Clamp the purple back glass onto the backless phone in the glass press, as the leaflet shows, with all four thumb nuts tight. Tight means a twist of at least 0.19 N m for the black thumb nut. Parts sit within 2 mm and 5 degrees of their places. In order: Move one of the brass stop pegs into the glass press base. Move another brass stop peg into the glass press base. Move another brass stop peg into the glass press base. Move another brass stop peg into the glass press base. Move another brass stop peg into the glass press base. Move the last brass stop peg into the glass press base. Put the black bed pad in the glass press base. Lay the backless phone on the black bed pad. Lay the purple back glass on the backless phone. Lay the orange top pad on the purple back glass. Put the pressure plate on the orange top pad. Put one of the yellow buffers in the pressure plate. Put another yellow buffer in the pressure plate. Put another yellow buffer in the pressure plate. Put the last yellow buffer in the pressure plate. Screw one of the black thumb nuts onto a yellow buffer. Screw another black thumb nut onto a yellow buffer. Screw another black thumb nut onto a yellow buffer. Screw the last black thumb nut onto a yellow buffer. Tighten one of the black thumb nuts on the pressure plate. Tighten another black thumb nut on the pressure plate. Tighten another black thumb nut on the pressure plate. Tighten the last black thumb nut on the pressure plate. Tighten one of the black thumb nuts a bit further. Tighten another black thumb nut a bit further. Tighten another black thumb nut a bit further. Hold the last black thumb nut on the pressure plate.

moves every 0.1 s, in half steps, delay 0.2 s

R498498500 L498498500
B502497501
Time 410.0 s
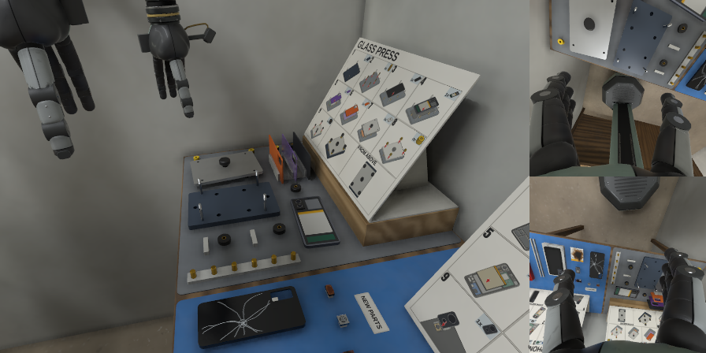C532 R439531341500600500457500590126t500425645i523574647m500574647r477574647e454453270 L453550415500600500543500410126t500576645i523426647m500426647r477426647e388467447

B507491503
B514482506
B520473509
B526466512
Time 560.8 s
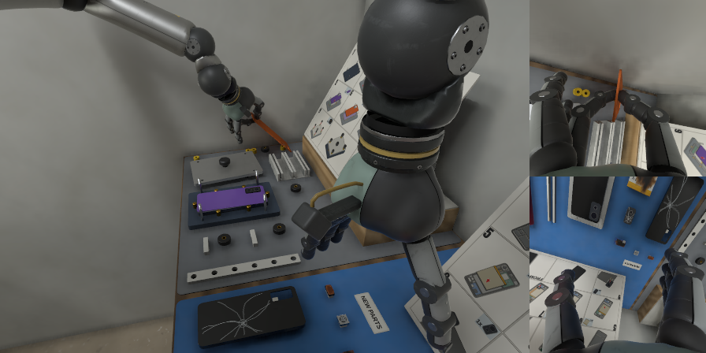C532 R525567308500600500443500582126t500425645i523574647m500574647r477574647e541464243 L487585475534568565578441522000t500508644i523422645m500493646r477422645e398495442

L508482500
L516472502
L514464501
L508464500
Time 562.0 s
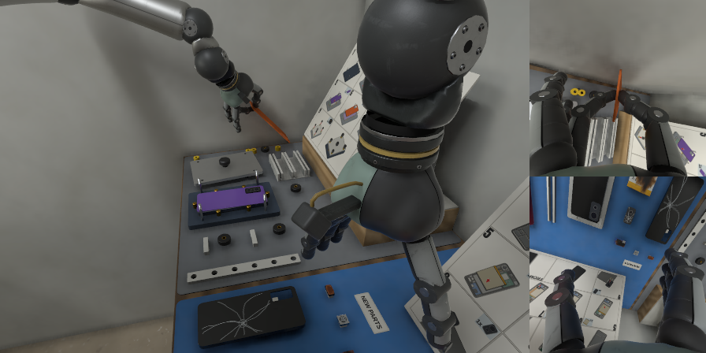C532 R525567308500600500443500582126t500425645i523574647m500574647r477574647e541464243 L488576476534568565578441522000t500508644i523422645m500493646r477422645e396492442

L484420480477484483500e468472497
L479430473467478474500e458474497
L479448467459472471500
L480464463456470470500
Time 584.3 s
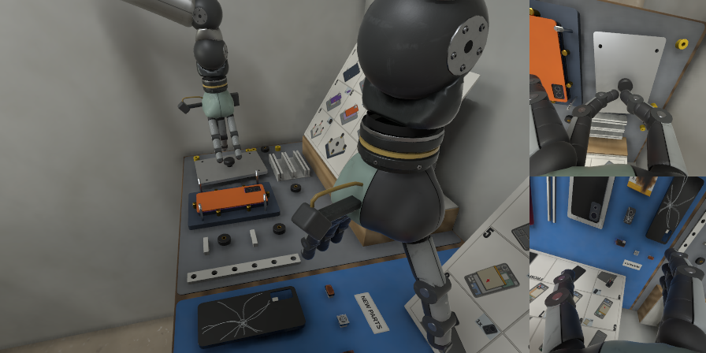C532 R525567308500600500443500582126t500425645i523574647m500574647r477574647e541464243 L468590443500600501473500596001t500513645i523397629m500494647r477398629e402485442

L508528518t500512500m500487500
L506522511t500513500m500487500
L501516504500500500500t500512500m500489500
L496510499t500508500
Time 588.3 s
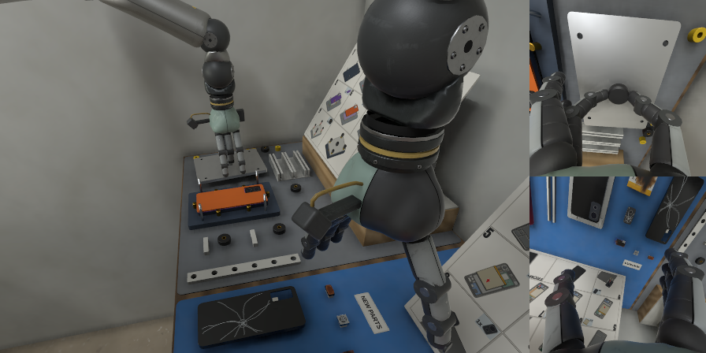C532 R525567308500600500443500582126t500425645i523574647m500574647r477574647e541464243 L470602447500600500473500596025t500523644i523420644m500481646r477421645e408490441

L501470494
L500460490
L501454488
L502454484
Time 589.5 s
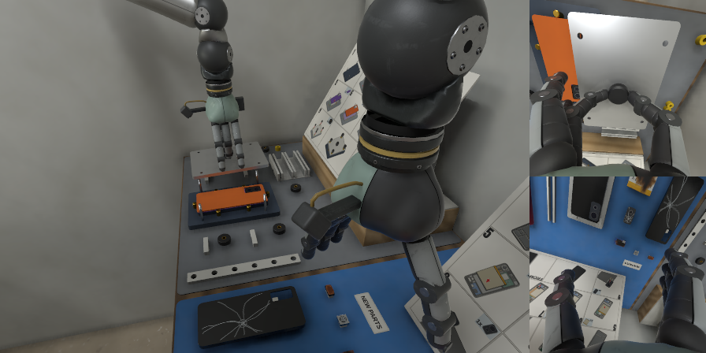C532 R525567308500600500443500582126t500425645i523574647m500574647r477574647e541464243 L472590431500600500477500597024t500523644i523423645m500480646r477422645e407485441

L508492446498504500500e530500492
L504494462498504500500
L500496480
hold
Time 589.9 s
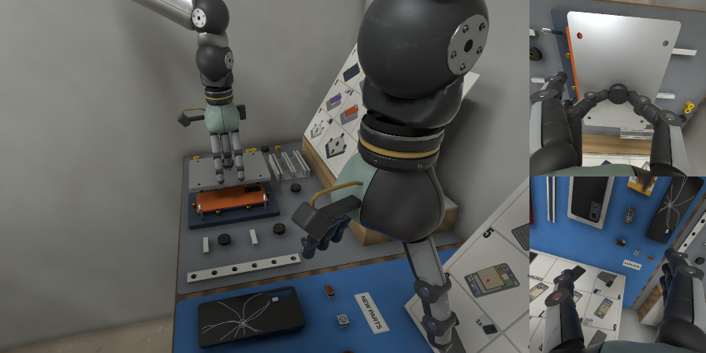C532 R525567308500600500443500582126t500425645i523574647m500574647r477574647e541463243 L474590418500600500481500598024t500523644i523423645m500480646r477422645e412484440

hold
hold
L499496487
L501496478
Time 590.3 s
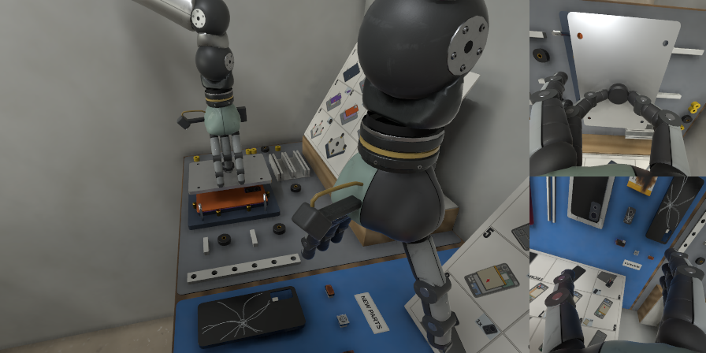C532 R525567308500600500443500582126t500425645i523574647m500574647r477574647e541463243 L474590416500600500482500598024t500523644i523423645m500480646r477422645e413484440

L503498466
L503498458500498498500
L502498462
L502498472
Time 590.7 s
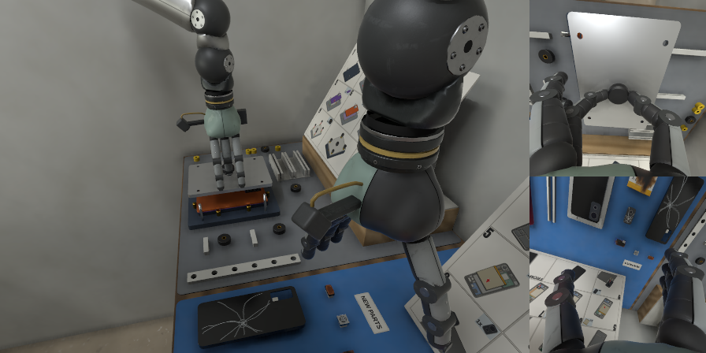C532 R525567308500600500443500582126t500425645i523574647m500574647r477574647e541463243 L475590413500600500482500598024t500523644i523423645m500480646r477422645e415485439

L501498486498500500500
L499496496
hold
hold
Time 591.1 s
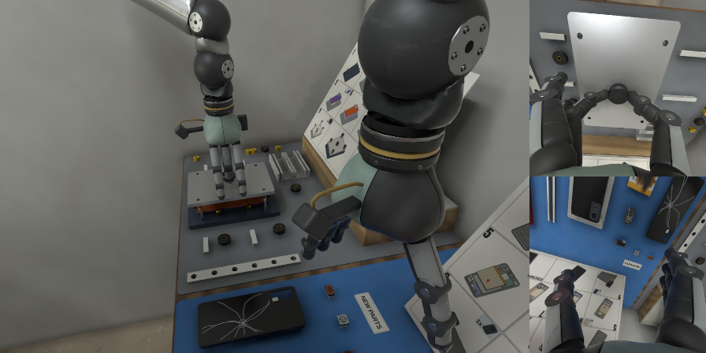C532 R526567308500600500443500582126t500425645i523574647m500574647r477574647e541463243 L476591406501600499481501598024t500523644i523423645m500480646r477422645e418486439

hold
L498498498
L497504497
L497506497
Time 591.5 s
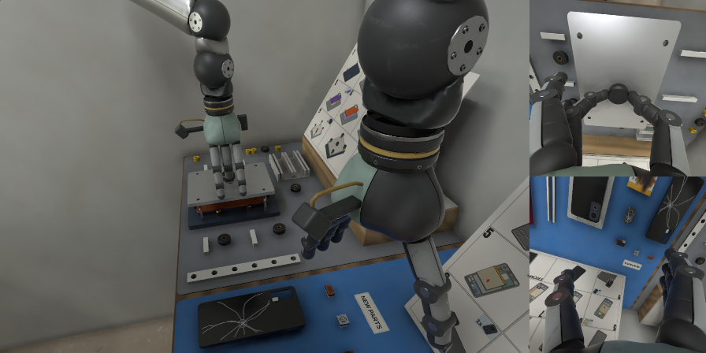C532 R525567308500600500443500582126t500425645i523574647m500574647r477574647e541463243 L475591406501600499481501598024t500523644i523423645m500480646r477422645e417486439

L498506498
L497508497
L498494500
L498494500
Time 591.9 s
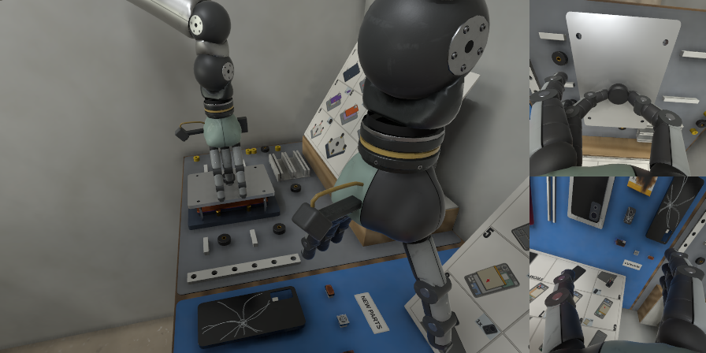C532 R525567308500600500443500582126t500425645i523574647m500574647r477574647e541463243 L475592406501600499481501598024t500523644i523423645m500481645r477422645e418487439

hold
hold
hold
hold
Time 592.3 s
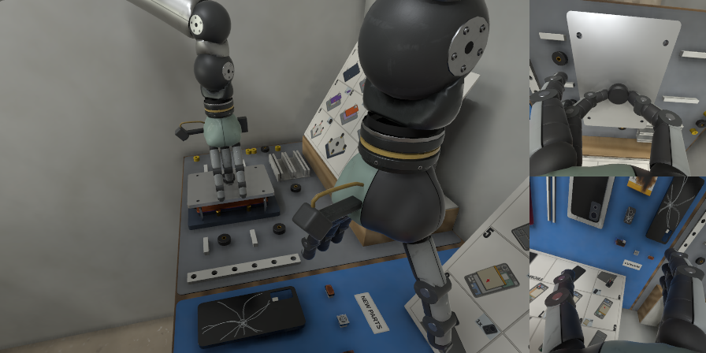C532 R525567308500600500443500582126t500425645i523574647m500574647r477574647e541464243 L475592406501600499481501598024t500523644i523423645m500481645r477422645e418487439

L498496498
L497498497
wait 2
L498494500502498500500
hold
L498494500
L500492500
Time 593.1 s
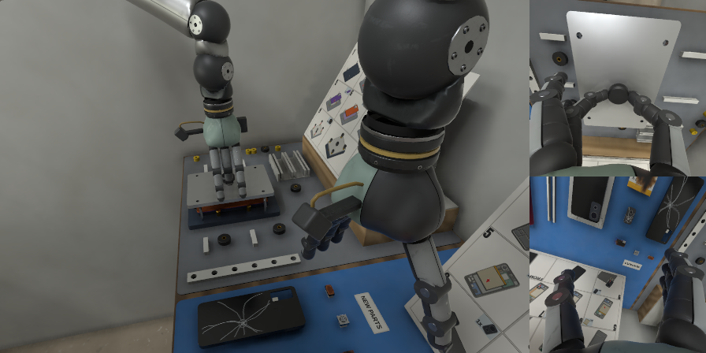C532 R525567308500600500443500582126t500425645i523574647m500574647r477574647e541463243 L475592405501600499481501598024t500523644i523423645m500481645r477422645e418487439

L502492500
L502494498
L500498498
hold
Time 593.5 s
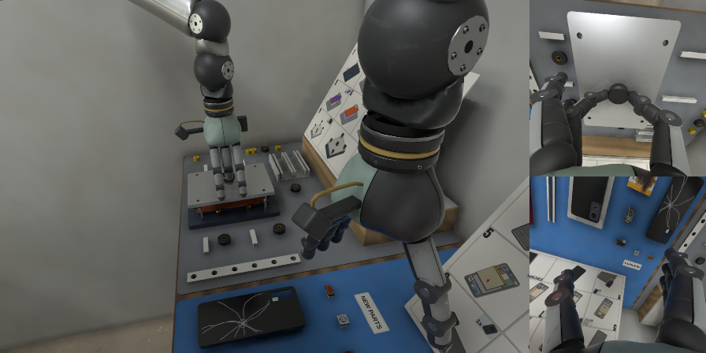C532 R525567308500600500443500582126t500425645i523574647m500574647r477574647e541463243 L475591406501600500481501598024t500523644i523423645m500481645r477422645e418486439

L498498500
L498498498
L498498498
L498498500
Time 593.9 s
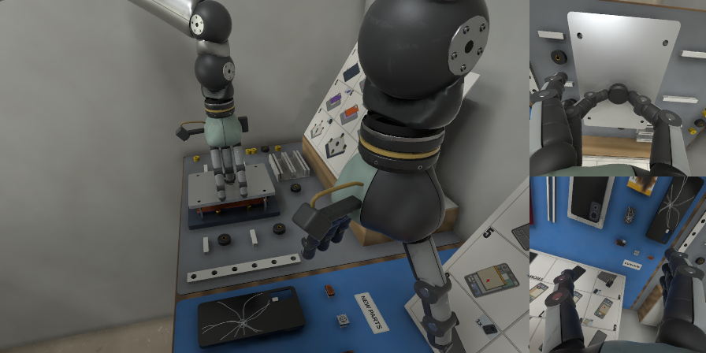C532 R525567308500600500443500582126t500425645i523574647m500574647r477574647e541463243 L476592406501600500481501598024t500523644i523423645m500481645r477422645e418487439

L498498500
L498498500
L498498500
L498500500
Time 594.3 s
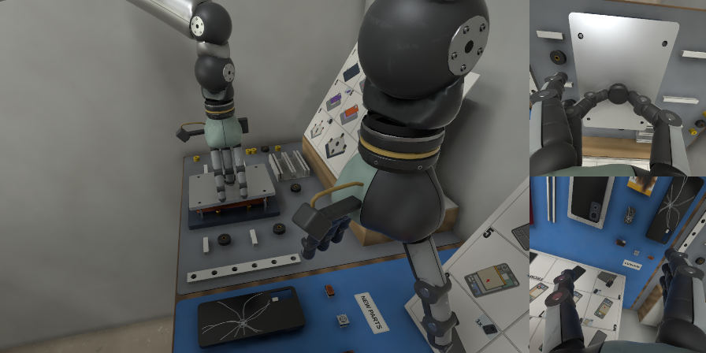C532 R525567308500600500443500582126t500425645i523574647m500574647r477574647e541463243 L476593406501600500481501598024t500523644i523423645m500481645r477422645e418487439

L498500498500500498500
hold
L496498499500502500500
L496498499
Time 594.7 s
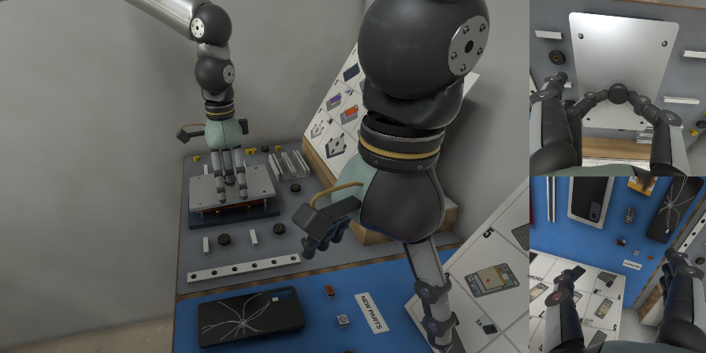C532 R525567308500600500443500582126t500425645i523574647m500574647r477574647e541463243 L476593406502600500481501598024t500523644i523423645m500481645r477422645e418488439

L498498500
L498498500
L498498498
L498500498
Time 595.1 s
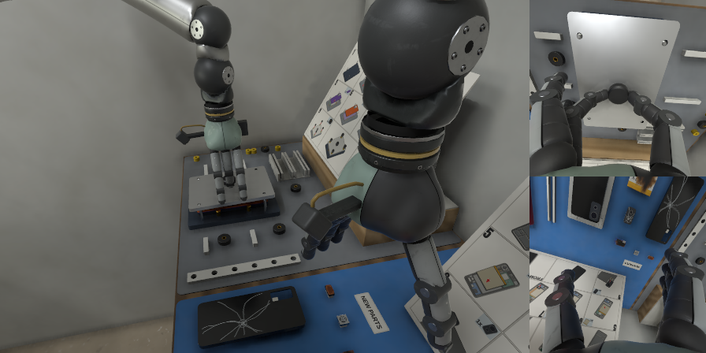C532 R525567308500600500443500582126t500425645i523574647m500574647r477574647e541463243 L476594406502600499482501598024t500523644i523423645m500481645r477422645e418488439

hold
L498498500
L498498500500500498500
hold
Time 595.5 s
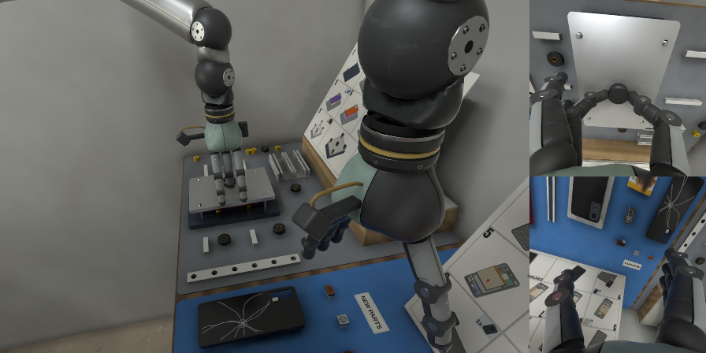C532 R525567308500600500443500582126t500425645i523574647m500574647r477574647e541463243 L476595406502600499482501598024t500523644i523423645m500481645r477422645e418488439

L498498498
L498498498
L498498500
L498498500
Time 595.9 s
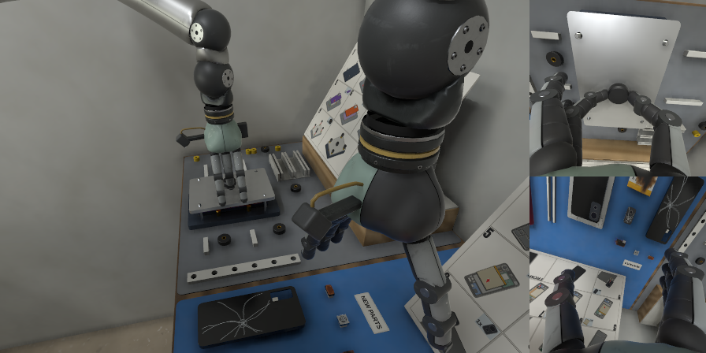C532 R525567308500600500443500582126t500425645i523574647m500574647r477574647e541463243 L476595406502600499482501598024t500523644i523423645m500481645r477422645e418489439

L498498498
L498498498502500500500
L498498500
L498498500
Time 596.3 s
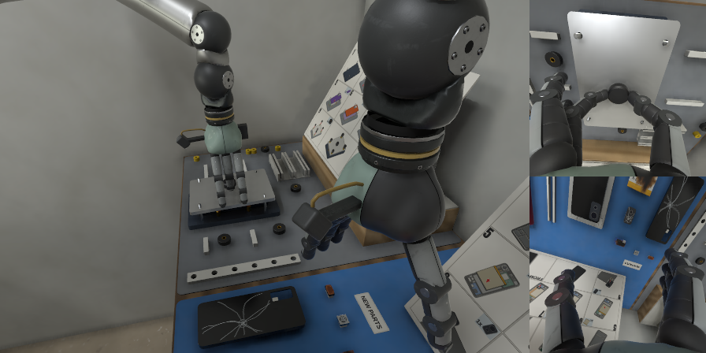C532 R525567308500600500443500582126t500425645i523574647m500574647r477574647e541463243 L476596406502600500482501598024t500523644i523423645m500481645r477422645e418489439

L498498500
L498498500
L498498498
L498500498
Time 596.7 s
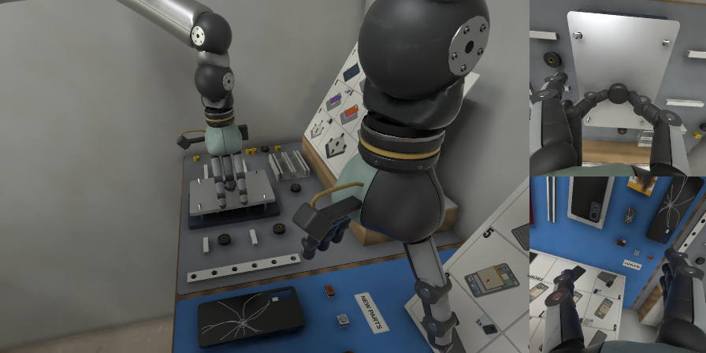C532 R526567308500600500443500582126t500425645i523574647m500574647r477574647e541463243 L476597406502600500482500598024t500523644i523423645m500481645r477422645e418489439

hold
L498498500
L498498500
hold
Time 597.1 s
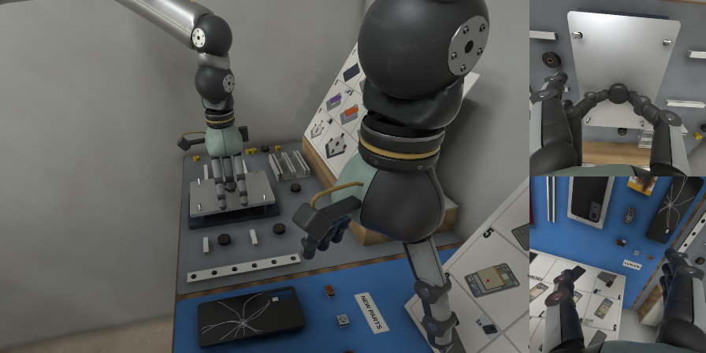C532 R526567308500600500443500582126t500425645i523574647m500574647r477574647e541463243 L476597406502600500482500598024t500523644i523423645m500481645r477422645e419490439

L498498498
L498500498
hold
L498498500
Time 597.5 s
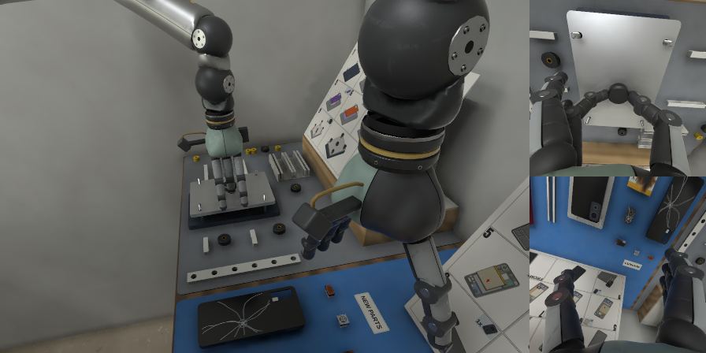C532 R525567308500600500443500582126t500425645i523574647m500574647r477574647e541463243 L476598406502600500482500598024t500523644i523423645m500481645r477422645e419490439

hold
L498498500502498500500
hold
L498498500
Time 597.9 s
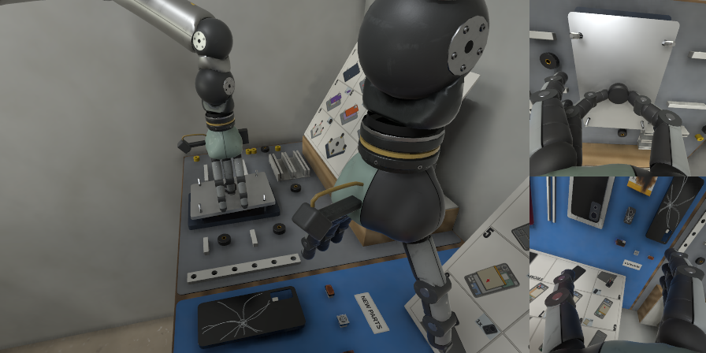C532 R525567308500600500443500582126t500425645i523574647m500574647r477574647e541463243 L476599406502600500482500598024t500523644i523423645m500481645r477422645e419491439

L498498500500500498500
L498498500
L498498498
L498498498
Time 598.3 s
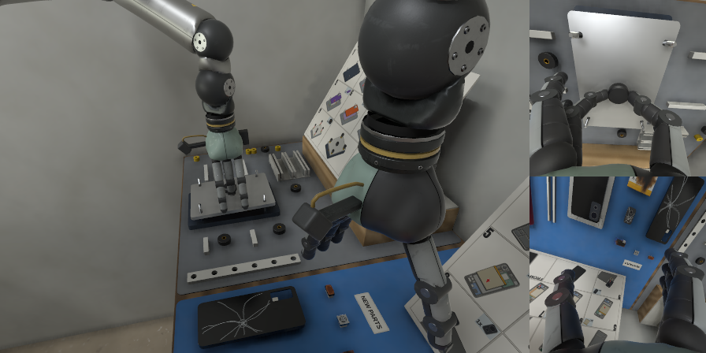C532 R526567308500600500443500582126t500425645i523574647m500574647r477574647e541463243 L476599406502600501481499598024t500523644i523423645m500481645r477422645e419491438

L498500500
hold
L497498497
L498498498500502500500
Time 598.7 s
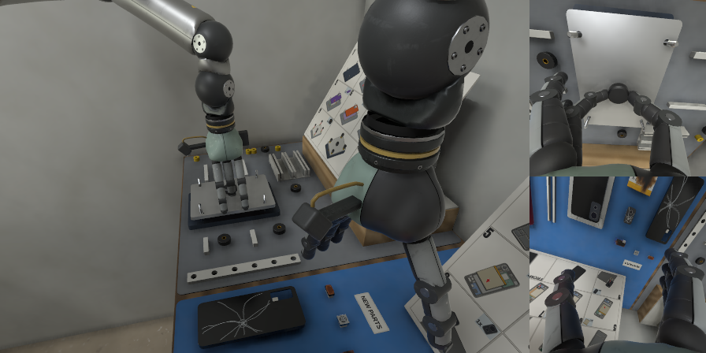C532 R526567308500600500443500582126t500425645i523574647m500574647r477574647e541463243 L476600406503600501481500598024t500523644i523423645m500481645r477422645e419491438

L498500498
hold
L496500499500500500500
L498498500
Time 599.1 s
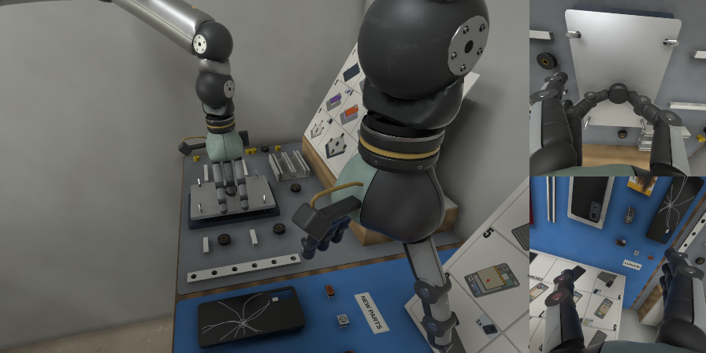C532 R525567308500600500443500582126t500425645i523574647m500574647r477574647e541463243 L476600406503600501482500598024t500523644i523423645m500481645r477422645e419492438

hold
L498496500
hold
hold
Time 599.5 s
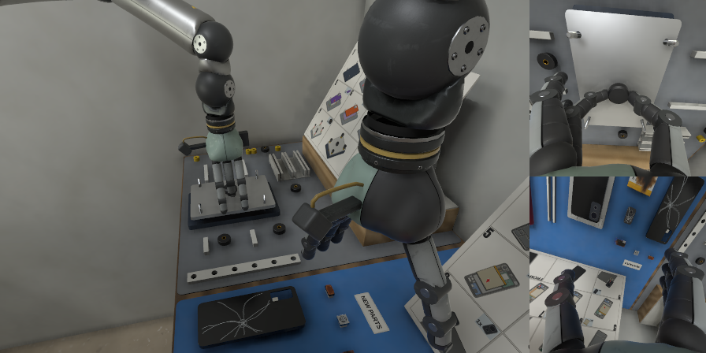C532 R526567308500600500443500582126t500425645i523574647m500574647r477574647e541464243 L476600406502600500482500598024t500523644i523423645m500481645r477422645e419492439

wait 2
L498500498t500483494m500527488
Lt500497499m500505499
Lt500501500m500500501
Lm500499500
L498500500t500500499
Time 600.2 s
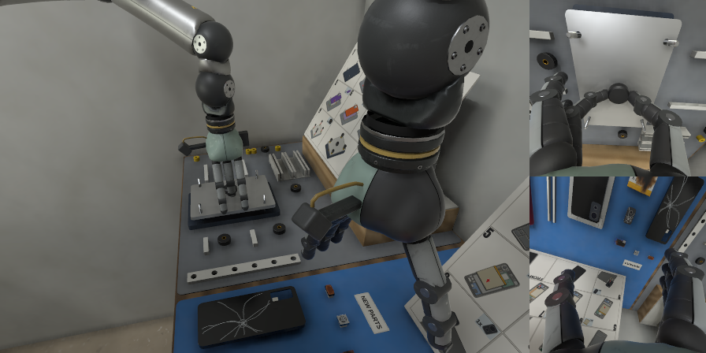C532 R525567308500600500443500582126t500425645i523574647m500574647r477574647e541463243 L476600406503600500482500598025t500524644i523423645m500480646r477422645e419492438

Lt500500499m500500499
Lt500503500m500497500
Lt500506500i500489494m500493500r500489494
Lt500507501i500486492m500492500r500486492
Lt500504501i500483490m500495501r500486492
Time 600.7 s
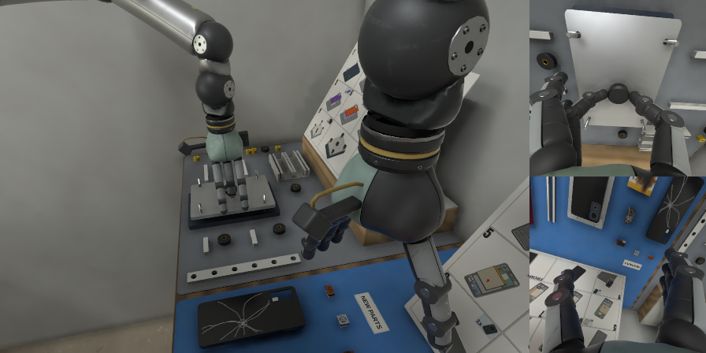C532 R525567308500600500443500582126t500425645i523574647m500574647r477574647e541464243 L476600406502600500482500598030t500526644i523423645m500478646r477422645e419492438

Li500487491r500487491
Li500489492r500488491
L498496500i500491493
L498490498i500494496r500494495
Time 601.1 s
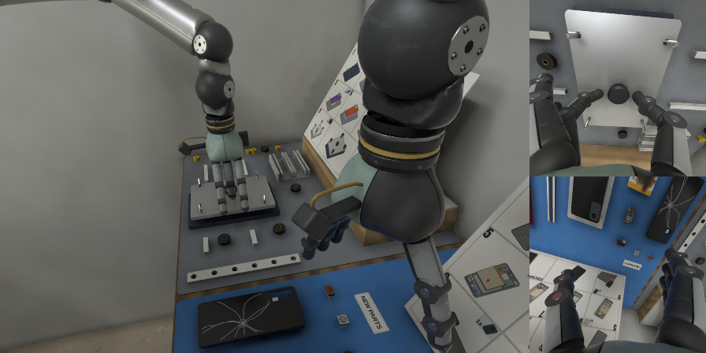C532 R525567308500600500443500582126t500425645i523574647m500574647r477574647e541464243 L476600406502600500482500598042t500531645i523406636m500471647r477407637e419492438

L500484498
L500478500i500499499
L497476505500502500500t500497500m500503500
L490478518500506502500t500495500m500505500
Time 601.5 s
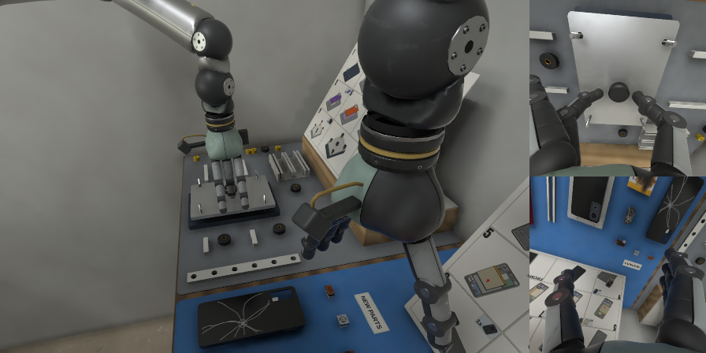C532 R525567308500600500443500582126t500425645i523574647m500574647r477574647e541463243 L476599406502600500482500598042t500531645i523398629m500471647r477399630e419491439

L476484542499514506500m500505500
L457492574499524512500t500495500m500505500
L443498598500532516500t500498500m500504499e466484507
L437498607500536516500t500490497i500500499m500516495r500503503e461482508
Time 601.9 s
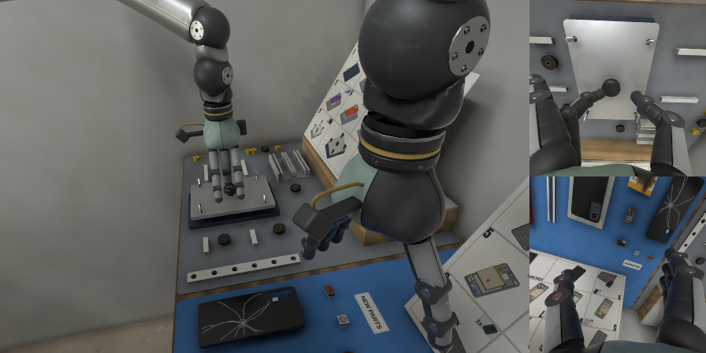C532 R526567308500600500443500582126t500425645i523574647m500574647r477574647e541464243 L474594410501600500487500599035t500528645i523400631m500475647r477398629e415488440

L437496609500536516500t500498500i500498498m500501500r500499500e468486505
L437500607502534517500t500494499i500498498m500508498r500501501e481492502
L442508604505534515500t500502501m500493502r500499499e492494500
L443518602507534516500i500496496
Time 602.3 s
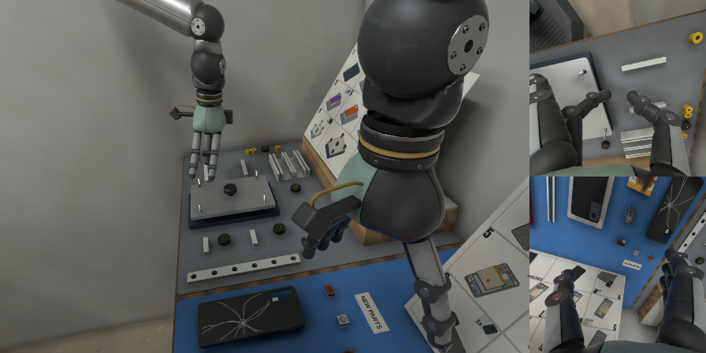C532 R525567308500600500443500582126t500425645i523574647m500574647r477574647e541463243 L461594433489599501513500599019t500522644i523402633m500485644r477398630e406485441

L448530595507534514500r500498498
L451538590507534514500m500497501e510528500
L461538573508528512500e508534502
L477532540505514507500r500497497e510532502
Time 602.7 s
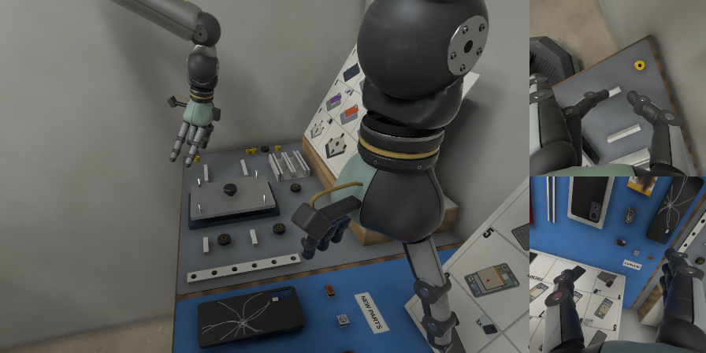C532 R525567308500600500443500582126t500425645i523574647m500574647r477574647e541464243 L448598456479597508538500593026t500523644i523402633m500479646r477399631e404485441

L492522510i500496496r500497497e508524500
L498510500
hold
hold
